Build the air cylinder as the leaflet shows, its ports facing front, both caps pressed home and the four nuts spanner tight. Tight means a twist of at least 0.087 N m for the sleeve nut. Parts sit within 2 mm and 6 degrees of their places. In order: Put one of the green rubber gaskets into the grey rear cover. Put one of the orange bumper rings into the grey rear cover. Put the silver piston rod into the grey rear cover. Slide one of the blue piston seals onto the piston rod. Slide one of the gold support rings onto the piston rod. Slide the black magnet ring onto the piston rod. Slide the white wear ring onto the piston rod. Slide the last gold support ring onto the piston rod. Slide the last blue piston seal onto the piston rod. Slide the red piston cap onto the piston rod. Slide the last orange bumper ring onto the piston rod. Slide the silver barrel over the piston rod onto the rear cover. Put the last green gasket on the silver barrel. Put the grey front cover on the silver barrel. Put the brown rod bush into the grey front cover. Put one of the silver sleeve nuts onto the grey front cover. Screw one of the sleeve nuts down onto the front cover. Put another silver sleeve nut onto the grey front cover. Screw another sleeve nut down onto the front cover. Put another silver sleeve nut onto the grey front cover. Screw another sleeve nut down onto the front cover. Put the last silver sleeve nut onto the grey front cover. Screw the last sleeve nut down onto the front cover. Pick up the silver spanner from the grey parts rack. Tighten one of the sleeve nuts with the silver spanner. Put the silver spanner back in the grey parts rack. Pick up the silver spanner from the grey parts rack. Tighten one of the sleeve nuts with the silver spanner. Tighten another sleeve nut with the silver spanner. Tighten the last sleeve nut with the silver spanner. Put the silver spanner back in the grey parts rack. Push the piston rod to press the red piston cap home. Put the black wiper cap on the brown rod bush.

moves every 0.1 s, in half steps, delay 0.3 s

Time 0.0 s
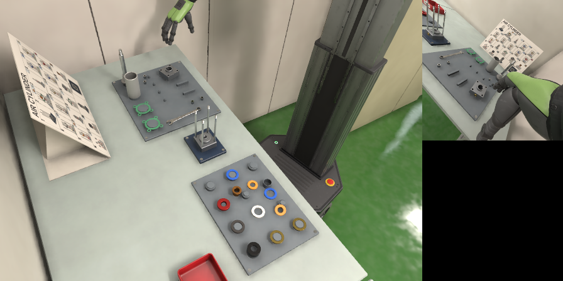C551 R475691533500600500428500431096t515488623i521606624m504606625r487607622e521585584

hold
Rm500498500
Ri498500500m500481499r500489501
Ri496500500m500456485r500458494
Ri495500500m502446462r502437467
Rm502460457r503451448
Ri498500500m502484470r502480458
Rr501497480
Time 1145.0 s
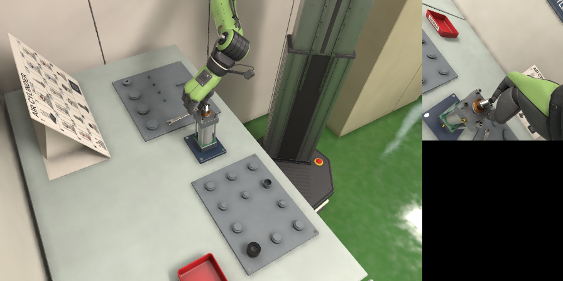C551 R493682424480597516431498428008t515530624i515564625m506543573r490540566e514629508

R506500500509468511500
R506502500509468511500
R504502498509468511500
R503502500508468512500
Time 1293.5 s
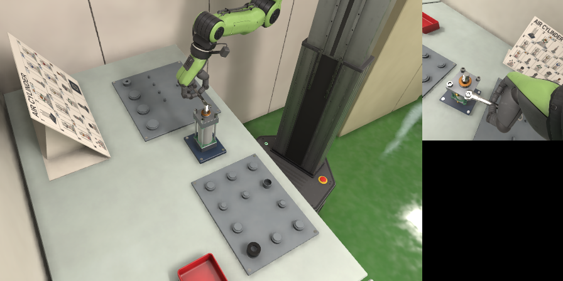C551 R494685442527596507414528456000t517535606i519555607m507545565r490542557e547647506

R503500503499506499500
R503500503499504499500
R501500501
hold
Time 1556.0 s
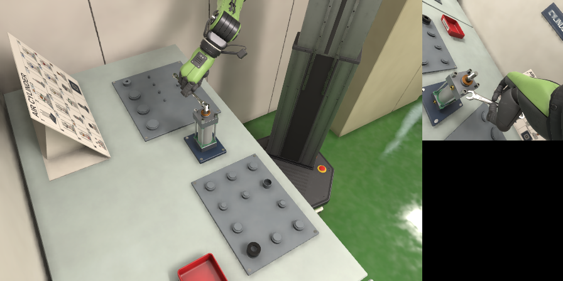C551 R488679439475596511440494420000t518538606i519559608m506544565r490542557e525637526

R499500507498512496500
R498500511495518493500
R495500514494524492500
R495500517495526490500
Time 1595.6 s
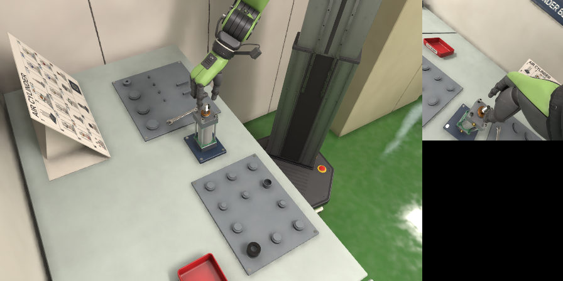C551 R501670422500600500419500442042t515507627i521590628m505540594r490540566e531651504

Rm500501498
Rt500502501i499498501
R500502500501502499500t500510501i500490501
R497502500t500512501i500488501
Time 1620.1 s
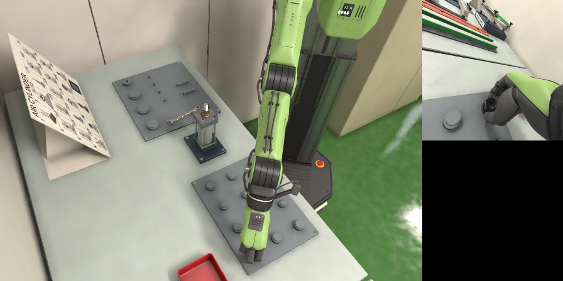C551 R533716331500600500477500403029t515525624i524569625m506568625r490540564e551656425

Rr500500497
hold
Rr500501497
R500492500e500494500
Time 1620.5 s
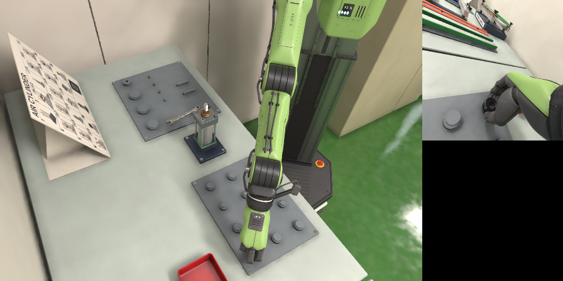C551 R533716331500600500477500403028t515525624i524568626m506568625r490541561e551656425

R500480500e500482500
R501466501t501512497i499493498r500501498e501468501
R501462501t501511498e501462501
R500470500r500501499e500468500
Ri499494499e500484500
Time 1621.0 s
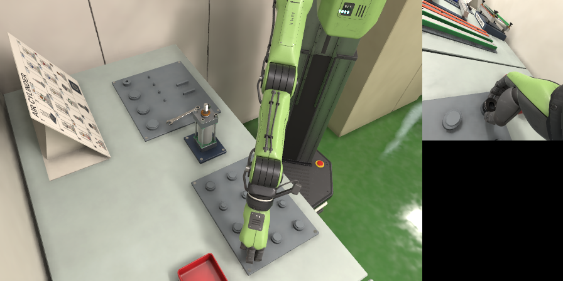C551 R533713331500600500477500403028t515525624i524568626m506568625r490542557e551652425

hold
R500500500
hold
hold
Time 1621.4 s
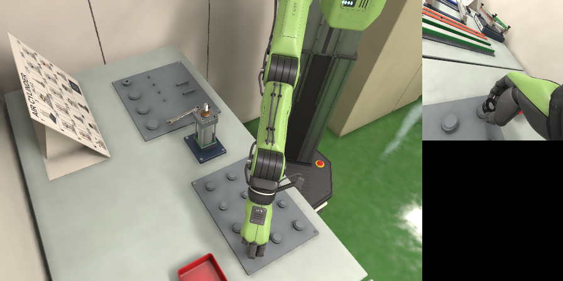C551 R533708331500600500477500403029t515524624i524568625m506568625r490543556e551648425

Rt502513497m500494498
R501492499e500490500
R501480499e500476500
R500464500e500466500
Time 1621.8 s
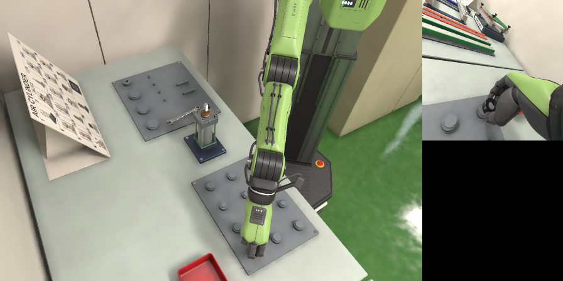C551 R533708331500600500477500403029t515524624i524568625m506568625r490543556e551648425

R501452501e500464503
R501448501e500464503
R500454500e500462503
R500462500e500460500
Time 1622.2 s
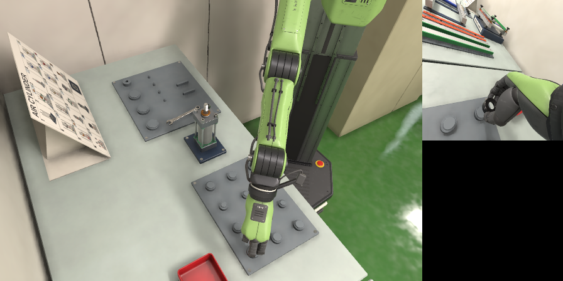C551 R533701331500600500477500403029t516524624i524568626m506568625r490543556e551643425

R500462500e500460500
R500460500e500460500
R500462500e500460500
R500464500e500460500
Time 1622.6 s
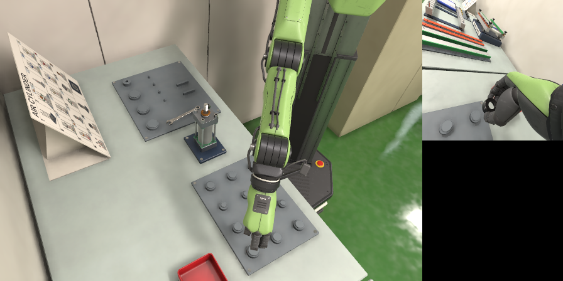C551 R533692331500600500477500403029t516524624i524568626m506568625r490543556e551635426

R500462500e500460500
R500460500e501460501
R501460501e501462501
R501460501e500460500
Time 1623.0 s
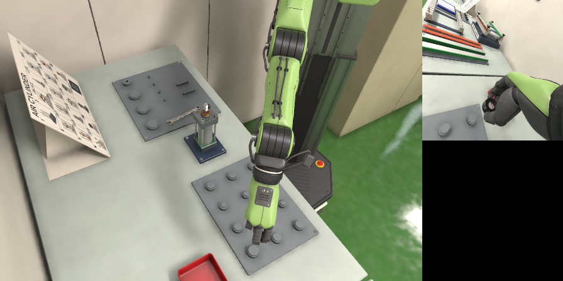C551 R533684331500600500477500403029t516524624i524568626m506568625r490543556e551626425

R500462500e500458500
R500468500e500456497
R500480500e500466497
Re500484500
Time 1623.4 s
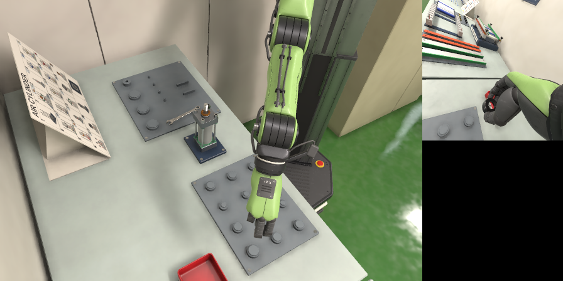C551 R533676331500600500477500403029t516524624i524568626m506568625r490543556e551618426

hold
hold
hold
hold
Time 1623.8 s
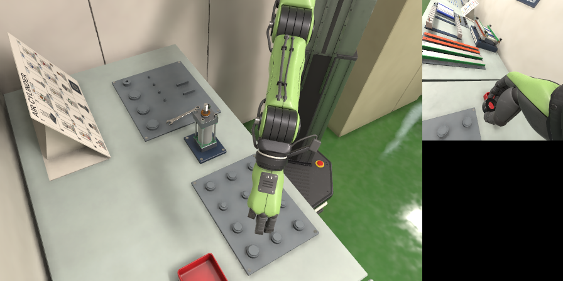C551 R533674331500600500477500403029t516524624i524568626m506568625r490543556e551613425

R498496509501502499500
R494494519503506497500
R485494535504512496500
R477492549507514495500
R471492562508518494500t500513497
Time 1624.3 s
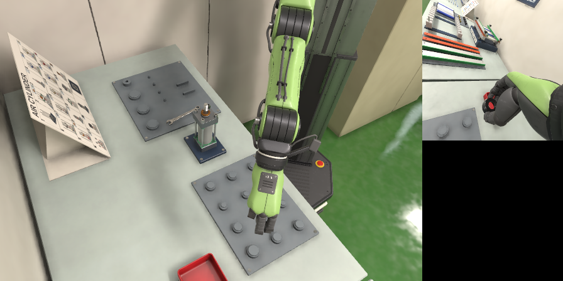C551 R533673331500600501477501403029t516524624i524568626m506568625r490543556e551614426

R471490568508520494500t500515496i499493498
R471490574507520495500t500517496i499492498m499493498
R473488575505520497500m499492498
R473488575504520498500t502517496
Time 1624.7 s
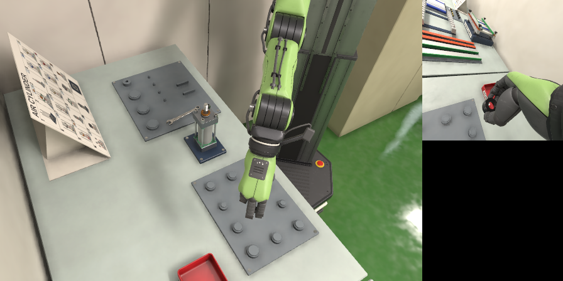C551 R528672343504600505465506407028t516524624i524568626m506568625r490543556e548626436

R473488575504520498500m500492497
R473488575503520500500
R473490575501520501500
R473492575501520501500
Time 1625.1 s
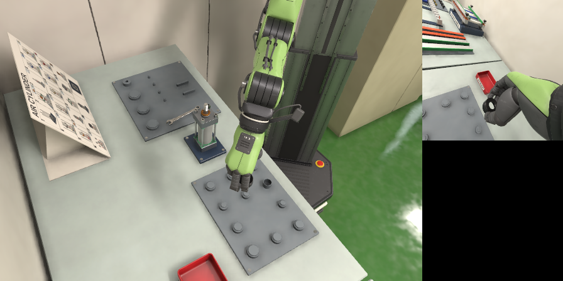C551 R523669358507600507452510413028t515525624i524568625m505568626r490543556e544635448

R476494575501520501500
R474494574503520503500
R473496575504520504500
R471496574503518505500
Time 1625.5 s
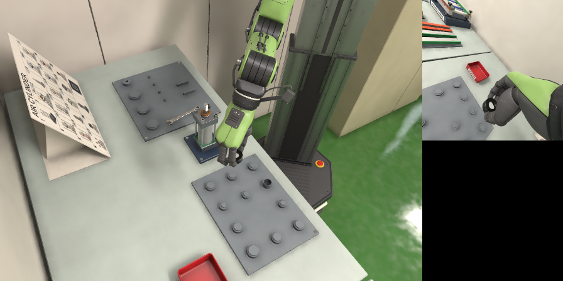C551 R517667374507600507439510421028t515525624i524568625m506568625r490543556e540640461

R471496574503518505500
R473498575503520505500
R473500575503520505500
R473502575502520507500t502514496m500494498
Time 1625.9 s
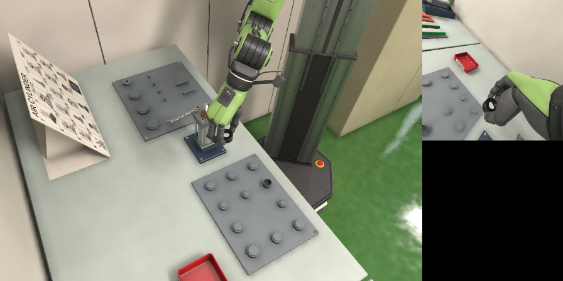C551 R512666390505600507429509430028t515525624i524568625m506568625r490543556e534642474

R474504574502522507500t501513497i499493498
R476508575500524506500t501512497i499494498m500495498
R476510572497526506500
R481512561495526503500
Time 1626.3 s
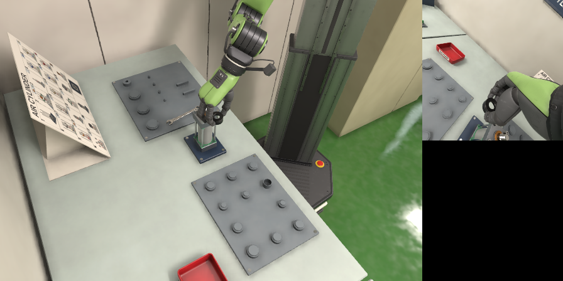C551 R506666406501600508419506442028t515525624i524568625m506568625r490543556e527642488

R485512546490524502500
R490510529492518500500
R494506516493512499500
R496504507496508499500
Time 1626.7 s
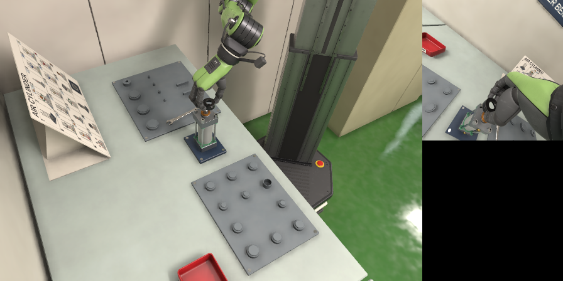C551 R502669419500600505409502458028t515525624i524568625m506568625r490543556e521638501

hold
hold
hold
R501502501501498501500
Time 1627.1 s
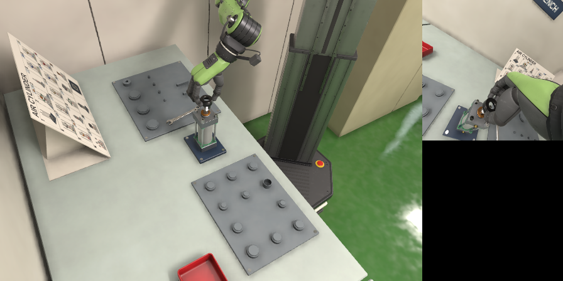C551 R500670422500600500406500466028t515525624i524568625m506568625r490543556e520637504

R499506501501496501500
R499512501501494501500
R500516500500494500500
R503518500500492500500
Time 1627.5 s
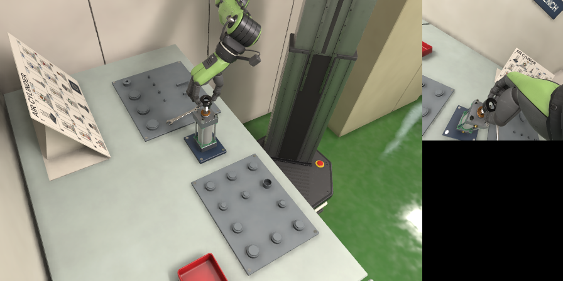C551 R500670422500600500406500465028t515525624i524568625m506568625r490543556e520637504

R503520500500492500500
R500522500500492500500
R500522500500492500500
R500518500500492500500
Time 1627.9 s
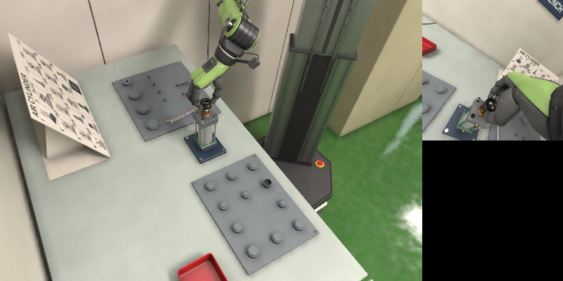C551 R500674423500600501409500459028t515525624i524568625m506568625r490543556e521638506

R501514501
R500510500499496499500
hold
R500502500
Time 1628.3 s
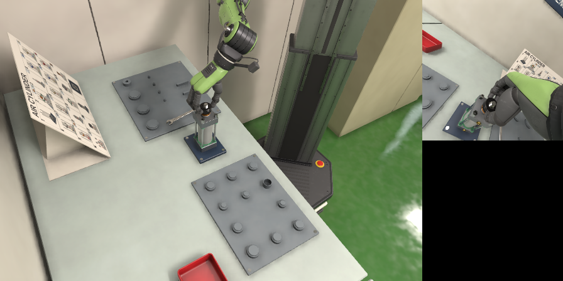C551 R500678423500600501411500455028t515525624i524568625m506568625r490543556e521638508

R500500500500500500500
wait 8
R501502499500498500500
R501504499
R501504499500498500500
R500504500
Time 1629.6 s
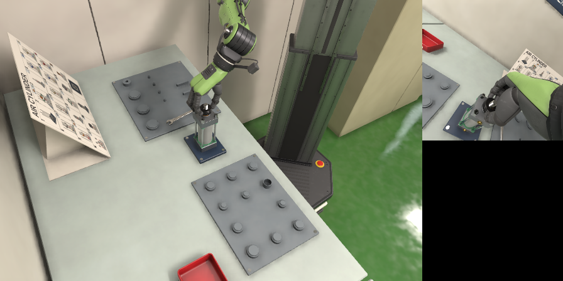C551 R500679423500600500411500454028t515525624i524568625m506568625r490543556e522638508

R500504500500498500500
R501506501
R501506501500498500500
R500504500
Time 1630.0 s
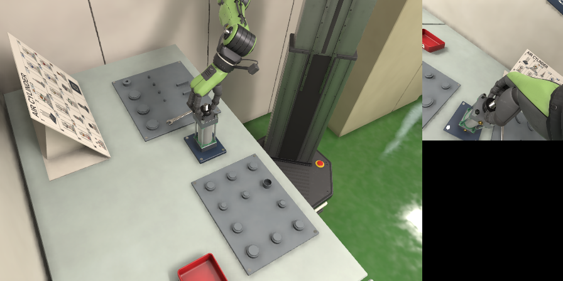C551 R500680422500600500412500453028t515525624i524568625m506568625r490543556e522638509

R500504500500498500500
hold
Ri498493499m501495499
hold
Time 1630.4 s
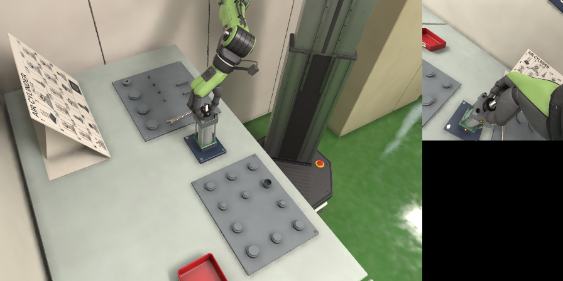C551 R500681422500600500412500452026t516526624i524567625m506567625r490543556e522638509

hold
Rt500513497i499492498m500494498
Rt501519495i499489497m500491497
Rt501520494m500490496
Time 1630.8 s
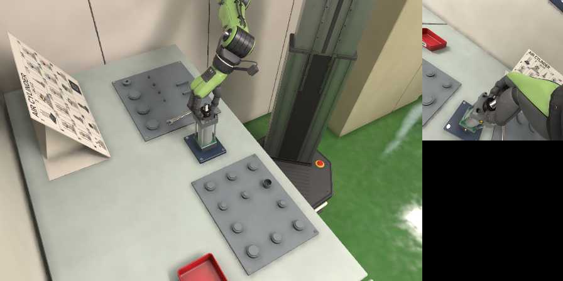C551 R500681422500600500413500451026t516527624i524568625m506567625r490543556e522638509

Rt502520494i498488496m500489496
hold
Ri498488497
Rm499488496
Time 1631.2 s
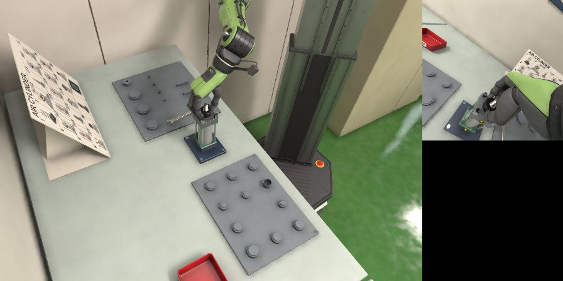C551 R500681422500600500413500451025t515527624i524567625m507567626r490543556e522638509

hold
R500506500t502519494m499488495
R500510500e500508500
hold
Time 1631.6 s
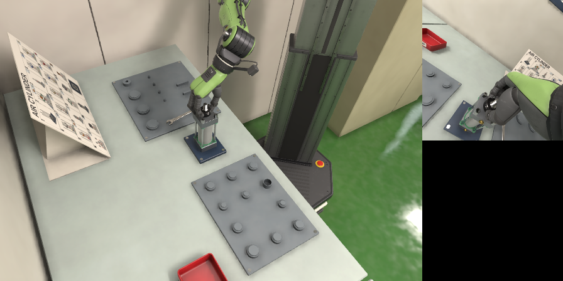C551 R500681422500600500413500451021t515529623i523565625m507567626r490543556e522638509

Rt502522493i498488497m500487495
Rt503525491i498486496m500486495
Rt503528489i498485495m500485494
Rm500485494
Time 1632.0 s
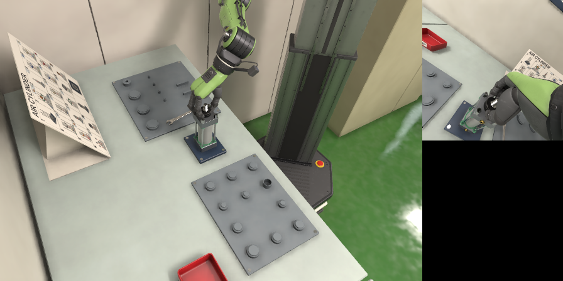C551 R501682422500600500413499451021t515530623i524565625m505566625r490543556e522639509

Ri497485495
Rt503528489
Ri496484495m501484494
hold
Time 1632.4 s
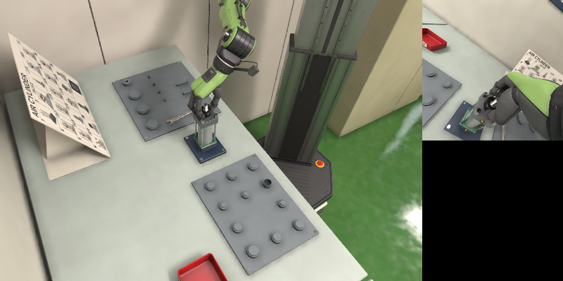C551 R501681422500600500413500451019t515530623i525564625m505565625r490543556e522639509

R500506500
R500504500t503529489
R499502501i497483494m499483493e501494501
hold
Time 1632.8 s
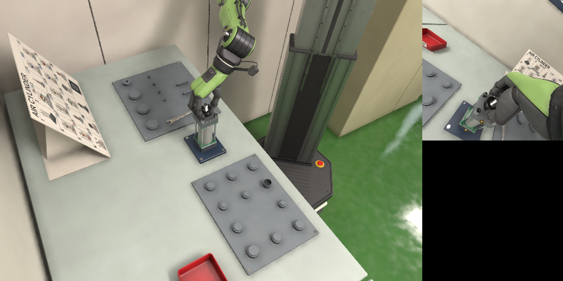C551 R500681422500600500413499451020t515530623i525564626m507565625r490543556e522639509

Rt503528490i497484495
R500504500m499484494
Rt504530488i496484494m499483493
Rt504529489i496484495m499484494
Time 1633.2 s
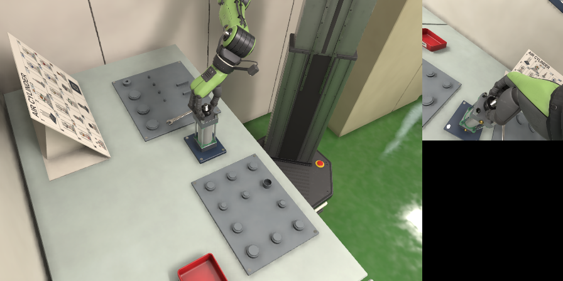C551 R500681422500600500413500451019t514529624i525564625m507564625r490543556e522638509

Rt503518495i497491497m500490496r500500501
Rt501504499i499499499m500498499r500499503
Rt500498500i500503500m500502500r500498504
Rt500496500i500505500m500504500r500499503
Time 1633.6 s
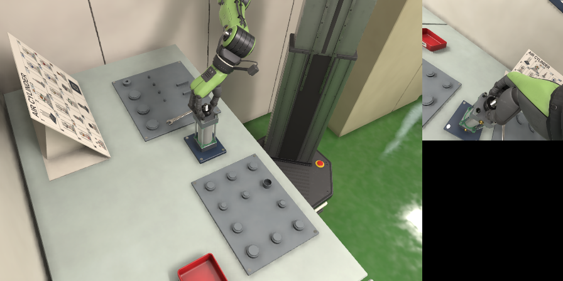C551 R500681422500600500413500451019t514529624i525563626m506564625r490543556e522638509

Rt500493500i500507500m500507500r500499503
Rt501491500i499509500m500510500r500499504
Rt501494500i499506500m500507500r500499504
Rr500500503
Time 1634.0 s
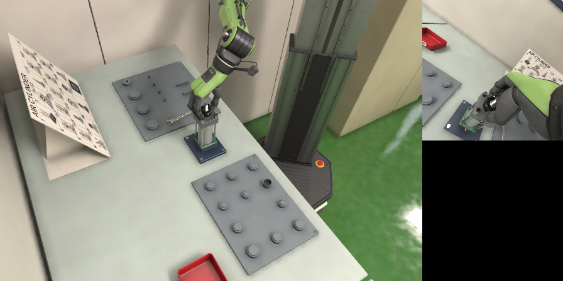C551 R500682422500600500413500451027t514526624i525568626m506567626r490541560e522638509

Rr500500502
hold
Rr500500501
hold
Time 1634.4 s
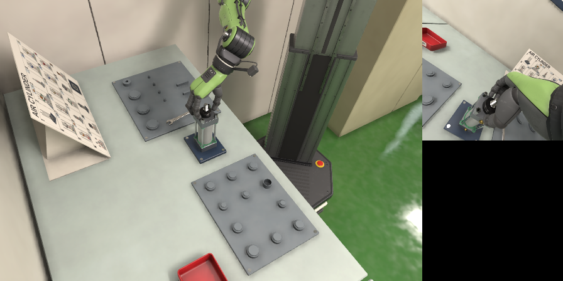C551 R500682422500600500413500451042t515518624i524575626m506575626r490540566e522638509

hold
R501494499500502500500
R501488499500504500500
R501484499500504500500
R500484500500504500500t500502501i500498500m500498500
R500486500500506500500t500505500i499497500m500497499
R500490500t500503500i500496500m500496500
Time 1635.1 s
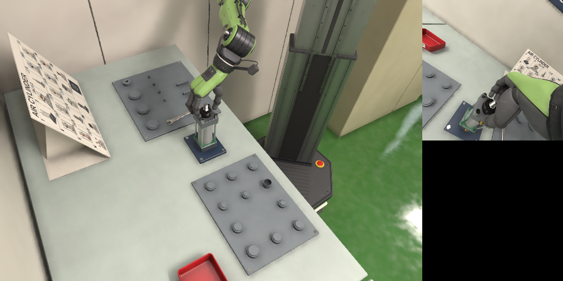C551 R500680422500600500412500453042t515518624i524575626m506575626r490540566e522638508

R500494500t500505500i500494500m500495500
Rt500504500m500495500
Rt500501500i500498500m500499500
Rt500510498i499494499m500495499r500500499
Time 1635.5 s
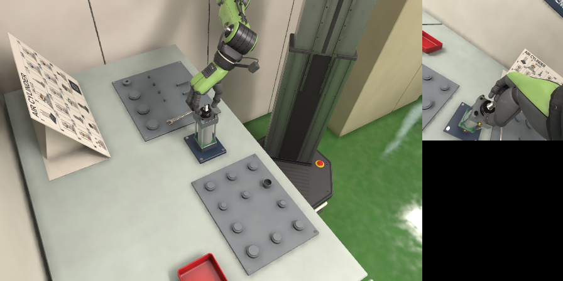C551 R500677422500600500411500455033t515522624i524571626m506571625r490540566e521638508

Rt500503500i500496500m500497500r500500501
Rt500503500i500495500m500495500r500500501
Rt500501501i500497500m500496500
Rt500503500m500496500
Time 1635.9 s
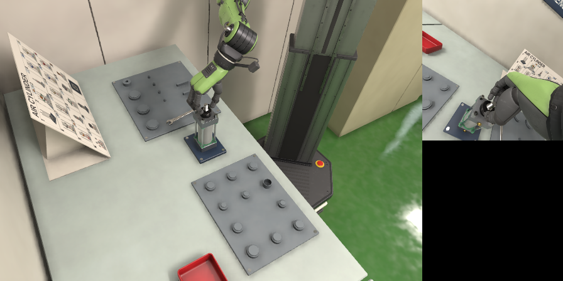C551 R500677422500600500411500455020t515530624i523564625m506566625r490540565e521638508

Rt501510497i499494498m500495498r500500499
Rt500502500i500499500m500499500
Rt500507498i500497499m500497499
Rt501514495i499494498m500494497r500500497
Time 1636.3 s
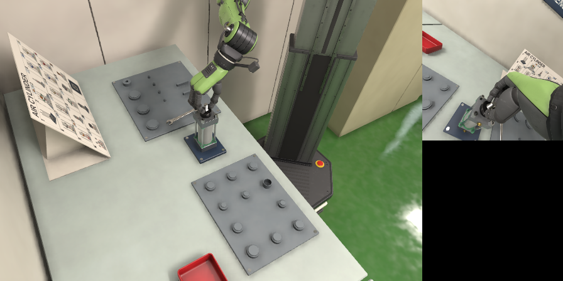C551 R500677422500600500411500455013t516533624i523560625m506561625r490540566e521638508

Rt499497501i500502501m500501501r500500501
Rt499494502m500503502
Rt499493503i501505502m500503502r500500502
Rt500497501i501502500
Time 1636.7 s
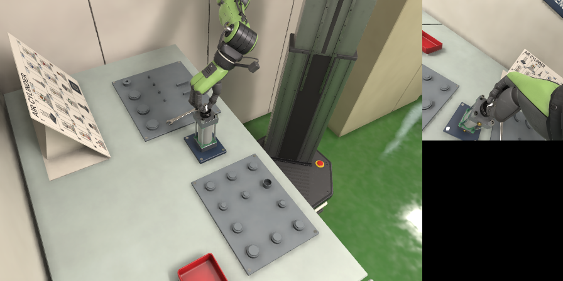C551 R500677422500600500411500455005t516538623i523557624m506559624r490540564e521638508

hold
hold
Rt500501500
hold
hold
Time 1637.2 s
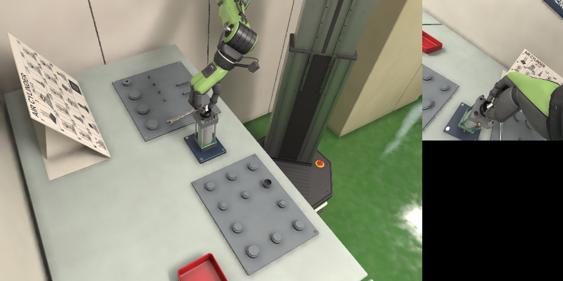C551 R500677422500600500411500455015t515532625i524562625m506562626r490540566e521638508

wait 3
R500504500
R500510500e501512499
R500512500e500514500
hold
R500506500
hold
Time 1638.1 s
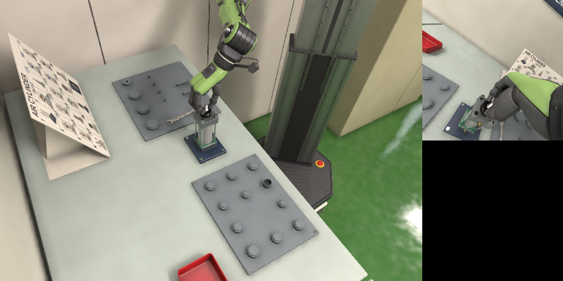C551 R500678422500600500411500455014t515532625i524562625m506561625r490540566e521638508

hold
Rt500500499
R501510501i500500501
R501512501e503508500
hold
Rm501501500
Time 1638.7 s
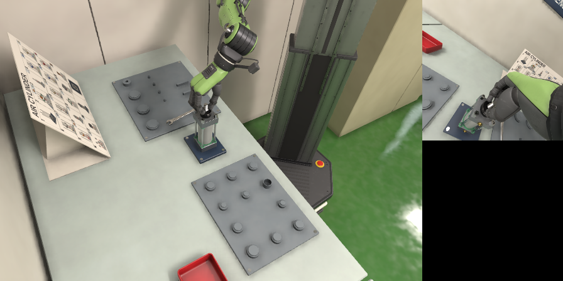C551 R500678422499600500411499455014t515532624i524561625m506561625r490540566e521639508

R500512500
hold
hold
Rm499500500
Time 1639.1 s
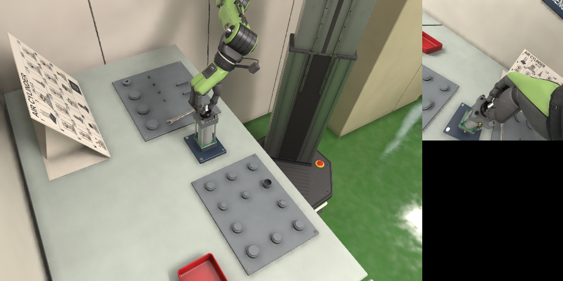C551 R500678422499600499411499455014t515532624i524561625m507561625r490540566e521640508

R501516501i500502500
R501518501e506510500
hold
Rt501502500i501500500m500499500
Rt501506498i500497499m500497499r500500498
Rr500500497
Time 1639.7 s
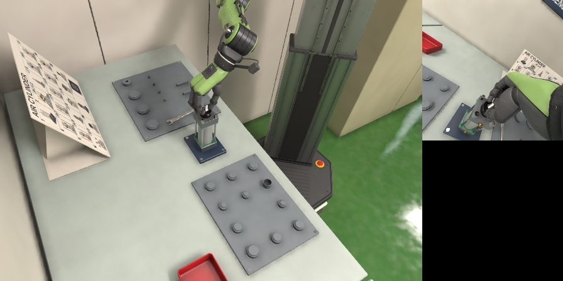C551 R500678422499600499411498455014t515532624i523561625m506562625r490540566e521640508

Rt501506499i500497500r500500497
Rt501506499r500500497
R500510503r500501498
R501500501e506488500
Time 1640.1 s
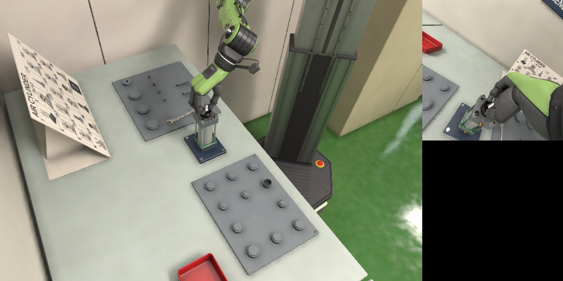C551 R500678422499600499411499455013t515532624i523561624m506560624r490540564e521641507

R500494500r500501499e506480500
R500492500t501505499i500497499m500498500
Rt500496501i500503500m500502501r500499505
Rt499495501i500503501r500499505
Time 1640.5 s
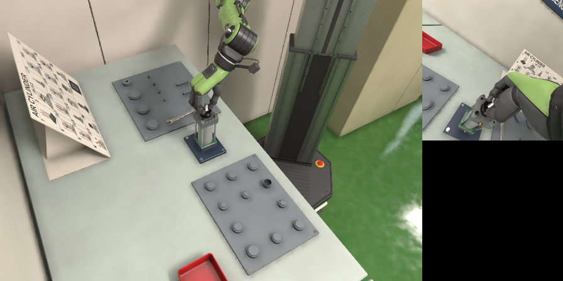C551 R500678422500600500411499455009t515536623i523559625m506559624r490541561e521638508

Ri500503501
Rt500499501
Rt500498500i500503500m500503500
R500500500t500495500i500506500m500506500
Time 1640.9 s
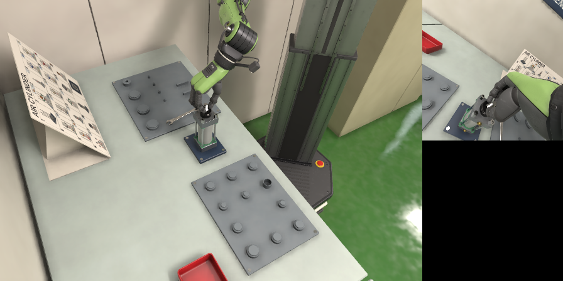C551 R501677422500600500411500455013t515532624i523561625m506561625r490540566e521638508

R500500500500502500500t500498500i500502500m500502501
Rt500492500i500508500m500508500
R500502500500500500500t500498500i500502500m500502500
R500504500500498500500t500491500i500509500m500509500
